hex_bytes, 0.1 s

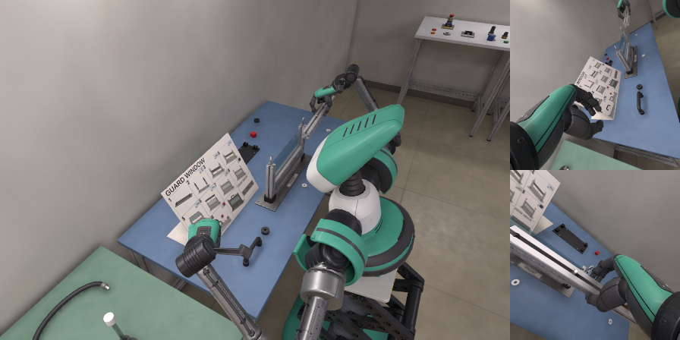R 282 733 1241, 1 100 0, -89 1 45, 25, tips 16 27 124, 24 67 125, 6 67 125, -10 43 56, -22 42 51. L -119 717 523, -1 97 26, 4 26 -97, 16, tips 15 -31 124, 24 -62 125, 6 -62 125, -10 -41 66, -22 -39 60. Base. Camera 1791, -1 65 76, 100 1 0

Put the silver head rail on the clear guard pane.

9298957CA7FA7FF81DE50800800800800800800800800800800800800800800800800800800800800800D61800800800800800800800800800800800800800800800800800800
